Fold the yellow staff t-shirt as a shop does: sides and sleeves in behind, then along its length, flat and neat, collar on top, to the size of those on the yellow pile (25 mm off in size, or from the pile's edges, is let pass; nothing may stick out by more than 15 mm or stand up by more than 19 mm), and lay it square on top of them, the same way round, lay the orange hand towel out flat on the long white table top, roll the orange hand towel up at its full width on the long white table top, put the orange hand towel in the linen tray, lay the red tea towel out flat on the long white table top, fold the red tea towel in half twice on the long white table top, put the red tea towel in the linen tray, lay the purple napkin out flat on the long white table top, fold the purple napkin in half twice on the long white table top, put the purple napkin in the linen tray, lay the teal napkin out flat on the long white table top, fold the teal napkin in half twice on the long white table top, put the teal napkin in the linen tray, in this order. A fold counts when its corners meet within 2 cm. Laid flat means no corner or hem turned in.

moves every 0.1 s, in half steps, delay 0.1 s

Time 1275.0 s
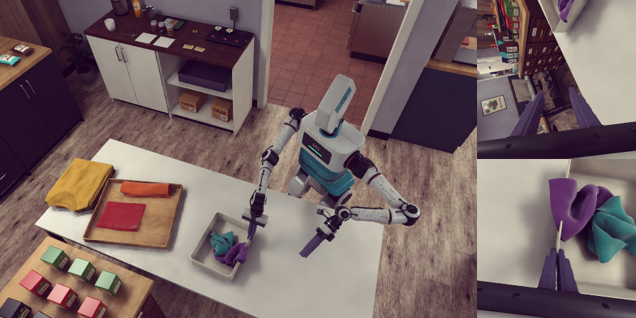C550 R518918451483593466410500543004e547861546 L576867406432549446539587530051e696834441

hold
hold
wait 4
R500498500500500502515
R500498500500500502509
hold
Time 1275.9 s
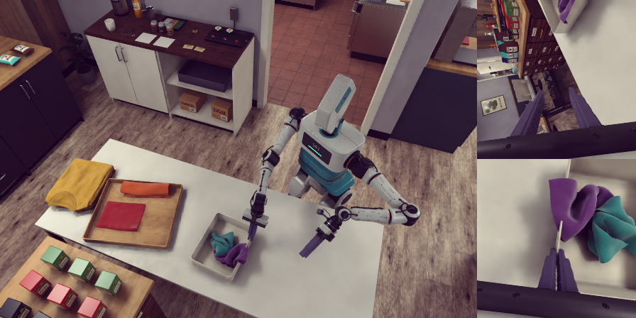C550 R518918451483593466410499544004e547861546 L576867406432549446539587530051e696834441

hold
R500500500500500500500
hold
hold
hold
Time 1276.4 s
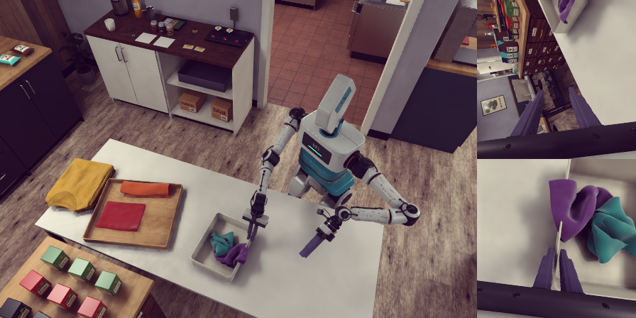C550 R518918451483593466410499543013e547861546 L576867406432549446539587530051e696834441

R500500500500500500513
hold
hold
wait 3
R500500500500500500513
hold
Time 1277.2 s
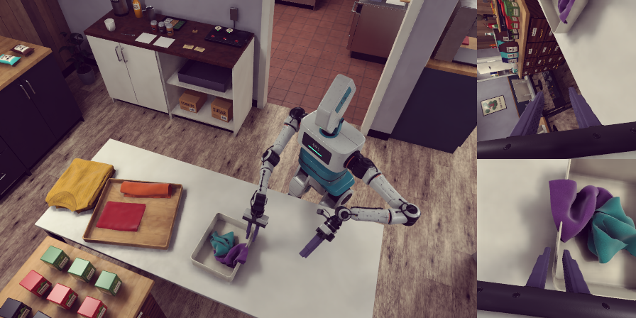C550 R518918451483593466410499543035e547861546 L576867406432549446539587530051e696834441

hold
hold
R504484506
R510454518
R512432528500500500505
R512426530
